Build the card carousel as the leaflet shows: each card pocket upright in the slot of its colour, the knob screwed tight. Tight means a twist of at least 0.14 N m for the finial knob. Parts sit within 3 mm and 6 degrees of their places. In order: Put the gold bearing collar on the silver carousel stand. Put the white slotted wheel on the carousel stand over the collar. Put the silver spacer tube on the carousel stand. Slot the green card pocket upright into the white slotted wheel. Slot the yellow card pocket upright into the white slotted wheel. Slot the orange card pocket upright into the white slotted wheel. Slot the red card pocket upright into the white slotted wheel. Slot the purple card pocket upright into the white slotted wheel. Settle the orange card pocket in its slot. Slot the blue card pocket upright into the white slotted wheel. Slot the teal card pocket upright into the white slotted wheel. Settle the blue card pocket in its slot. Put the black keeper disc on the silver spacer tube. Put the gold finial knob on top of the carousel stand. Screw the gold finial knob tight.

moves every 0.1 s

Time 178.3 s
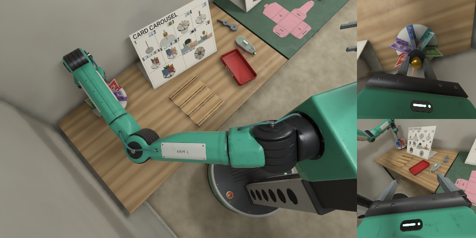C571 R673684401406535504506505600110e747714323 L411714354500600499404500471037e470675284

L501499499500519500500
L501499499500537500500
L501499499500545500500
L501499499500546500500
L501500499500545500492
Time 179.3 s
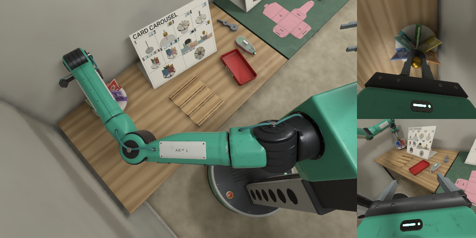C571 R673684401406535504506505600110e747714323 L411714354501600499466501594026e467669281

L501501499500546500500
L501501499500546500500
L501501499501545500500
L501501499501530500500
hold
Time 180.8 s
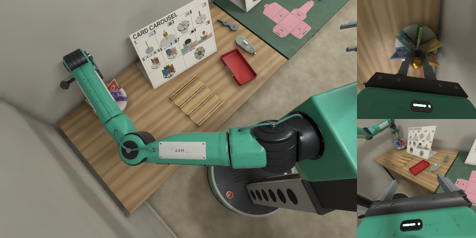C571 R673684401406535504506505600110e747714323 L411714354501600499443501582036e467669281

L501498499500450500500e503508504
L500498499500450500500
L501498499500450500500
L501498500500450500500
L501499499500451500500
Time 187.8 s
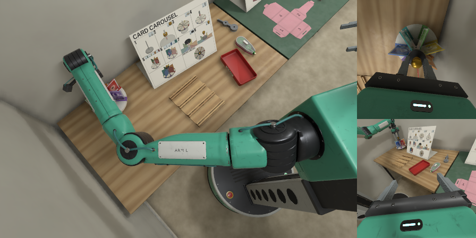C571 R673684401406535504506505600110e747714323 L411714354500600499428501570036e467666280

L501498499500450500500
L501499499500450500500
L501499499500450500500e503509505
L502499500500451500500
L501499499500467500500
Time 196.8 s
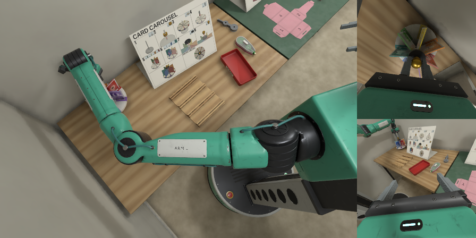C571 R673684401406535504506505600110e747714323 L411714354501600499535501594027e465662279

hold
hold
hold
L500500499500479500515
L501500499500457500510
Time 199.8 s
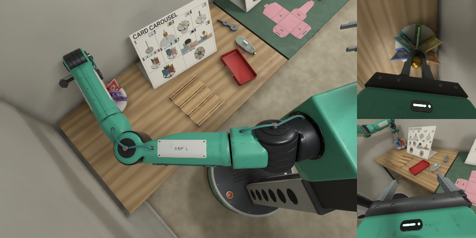C571 R673684401406535504506505600110e747714323 L411714354500600499466501594027e465662279

L500500499500546500500
L500501499500546500500
L500501499501544500500
L500501499501530500500
hold
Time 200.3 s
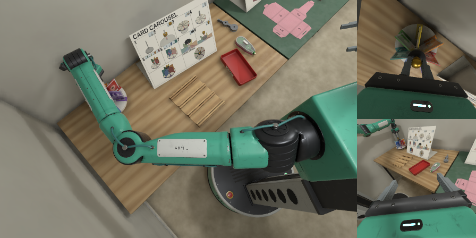C571 R673684401406535504506505600110e747714323 L411714354500600499543501590027e465661279

L500500499500502500500
hold
L500499499500498500514
L500500499500482500510
L501500499500462500500
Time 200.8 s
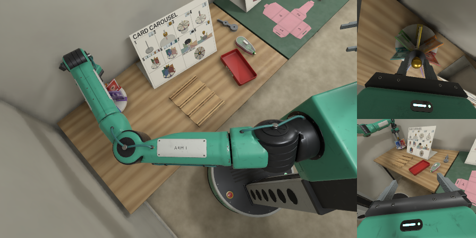C571 R673684401406535504506505600110e747714323 L411714354501600499534501594039e465661279

L501499499500452500500
L501498499500450501500
L502498499500450500500
L502498499500449500500
L501498499500450500500
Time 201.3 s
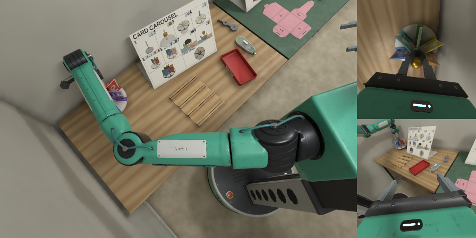C571 R673684401406535504506505600110e747714323 L411714354500600499444501583036e465662279

L501498499500450500500
L501498499499450500500
L502498499499450500500
L502499499500450500500
L501499499500451500500
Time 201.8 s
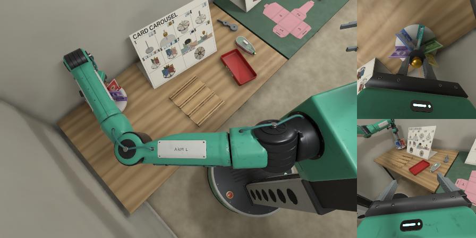C571 R673684401406535504506505600110e747714323 L411714353500600499400500501036e466664279

L501499500500467500500
L501499500500487500500
hold
L501498499
hold
hold
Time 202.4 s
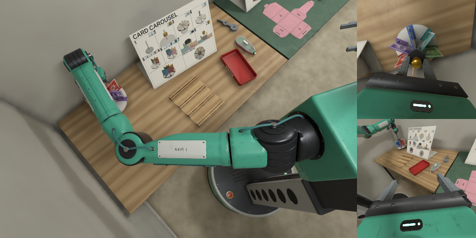C571 R673684401406535504506505600110e747714323 L411714354500600499404500471036e466664279

L501499499501507500483
L501499499501525500500
L501498499500540500500
L501499500500545500500
L501499500500546500500
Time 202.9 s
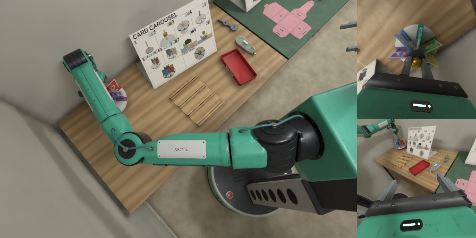C571 R673684401406535504506505600110e747714323 L411714353501600499403501523027e466663279

L501500499500546500492
L501501499500545500500
L501501499500545500500
L501500499501546500500
L501501499501546500500
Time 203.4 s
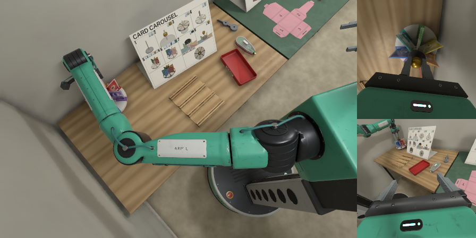C571 R673684401406535504506505600110e747714323 L411714354501600499455501589026e465662279

L501501499500546500500
L501501499500546500500
L501501499501545500500
L501501499500541500500
L501501499500524500500
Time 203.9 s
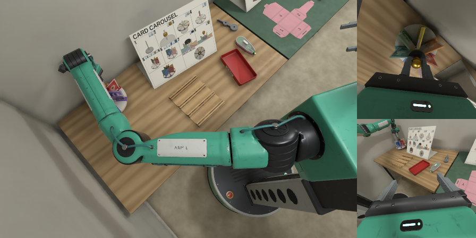C571 R673684401406535504506505600110e747714323 L411714354501600499538501593026e465661279

L501501499500508500500
hold
hold
L501500499500478500515
L501500498500456500510
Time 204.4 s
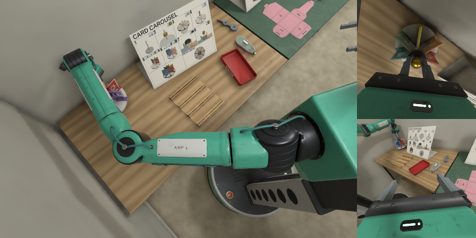C571 R673684401406535504506505600110e747714323 L411715354501600499532501595041e465661279

L501499499500450500500
L501498499500450500500
L502498499500450500500
L502498499499449500500
L501498499499449500500
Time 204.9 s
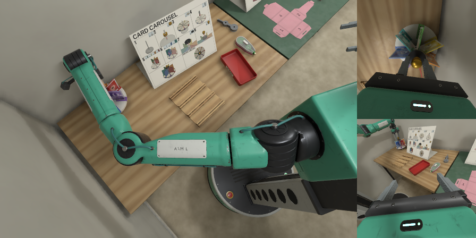C571 R673684401406535504506505600110e747714323 L411714354501600499440501580036e465662279

L501498499500450500500
L501498499500450500500
L501498499500450500500
L502499499500450500500
L501499499499454500500
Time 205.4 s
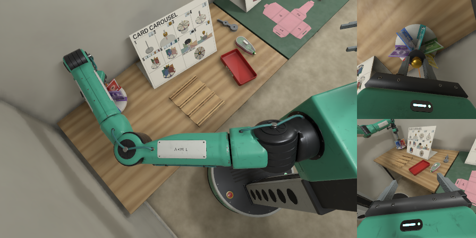C571 R673684401406535504506505600110e747714323 L411714354500600500400500496036e466663279

L501499499499471500500
L501498500500490500500
hold
L501499499
L501499499500504500483
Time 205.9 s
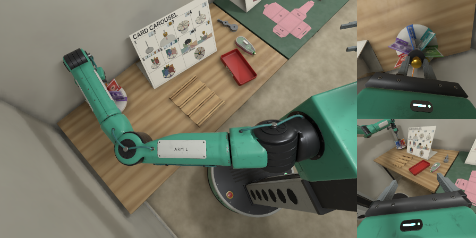C571 R673684401406535504506505600110e747714323 L411714354500600499404500471036e466664279

L501499499500520500500
L501499500501537500500
L501499499501544500500
L501500499500545500500
L501501499500546500492
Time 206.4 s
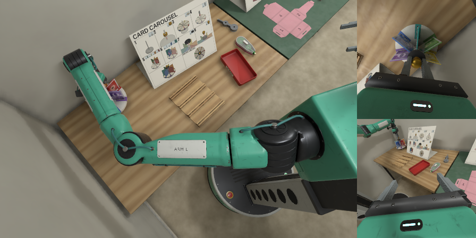C571 R673684401406535504506505600110e747714323 L411714353501600499406501534027e465663279

L501501500500546500500
L501501499500546500500
L501501499501546500500
L501501499500546500500
L501501499500546500500
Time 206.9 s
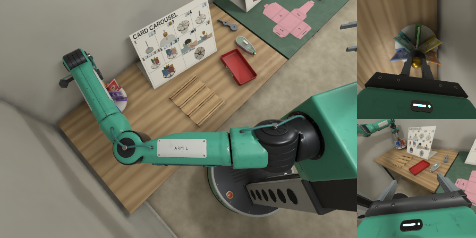C571 R673684401406535504506505600110e747714323 L411714354501600499467501594026e465661279

L501501499501546500500
L501501499501545500500
L501501499500544500500
L500501499500530500500
L500501499500512500500
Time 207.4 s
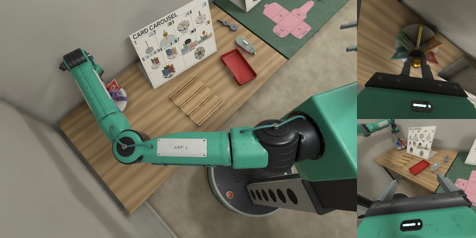C571 R673684401406535504506505600110e747714323 L411714354501600499542501591026e465660279

hold
hold
L500500499500478500514
L501500498500456500510
L501500499500449501500
